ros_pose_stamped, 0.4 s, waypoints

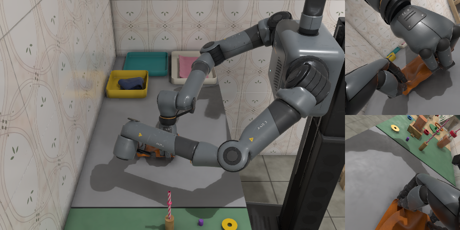R 484 113 854, 0 -33 -94, 0 94 -33, 0, tips 15 40 124, 24 51 125, 6 52 125, -13 47 121. L 605 112 855, 0 -33 -94, 0 94 -33, 0, tips 17 -42 122, 24 -56 124, 6 -57 124, -13 -52 121. Base. Camera 380 1099 1734, 8 -81 -58, -99 -10 0
right_pose: {position: {x: 0.4843, y: 0.1131, z: 0.8536}, orientation: {x: 0.000, y: -0.986, z: 0.166, w: 0.001}}
right_gripper: {position: 0.0000}
right_thumb: {thumb_x: 0.0152, thumb_y: 0.0395, thumb_z: 0.1241}
right_index: {index_x: 0.0238, index_y: 0.0508, index_z: 0.1250}
right_middle: {middle_x: 0.0056, middle_y: 0.0523, middle_z: 0.1250}
right_ring: {ring_x: -0.0126, ring_y: 0.0472, ring_z: 0.1206}
left_pose: {position: {x: 0.6045, y: 0.1124, z: 0.8549}, orientation: {x: 0.001, y: 0.986, z: -0.167, w: 0.002}}
left_gripper: {position: 0.0000}
left_thumb: {thumb_x: 0.0171, thumb_y: -0.0423, thumb_z: 0.1216}
left_index: {index_x: 0.0243, index_y: -0.0562, index_z: 0.1239}
left_middle: {middle_x: 0.0056, middle_y: -0.0568, middle_z: 0.1242}
left_ring: {ring_x: -0.0130, ring_y: -0.0520, ring_z: 0.1209}
base: {forward: 0.0000, left: 0.0000, turn_left: 0.000}

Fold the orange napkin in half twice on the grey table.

right_pose: {position: {x: 0.4844, y: 0.1262, z: 0.8420}, orientation: {x: -0.001, y: -0.984, z: 0.176, w: 0.000}}
right_thumb: {thumb_x: 0.0207, thumb_y: 0.0719, thumb_z: 0.1086}
right_index: {index_x: 0.0219, index_y: 0.0316, index_z: 0.1163}
right_middle: {middle_x: 0.0056, middle_y: 0.0434, middle_z: 0.1207}
right_ring: {ring_x: -0.0121, ring_y: 0.0472, ring_z: 0.1205}
left_pose: {position: {x: 0.6044, y: 0.1244, z: 0.8427}, orientation: {x: 0.001, y: 0.985, z: -0.172, w: 0.002}}
left_thumb: {thumb_x: 0.0202, thumb_y: -0.0649, thumb_z: 0.1108}
left_index: {index_x: 0.0234, index_y: -0.0413, index_z: 0.1177}
left_middle: {middle_x: 0.0056, middle_y: -0.0491, middle_z: 0.1209}
left_ring: {ring_x: -0.0131, ring_y: -0.0519, ring_z: 0.1209}
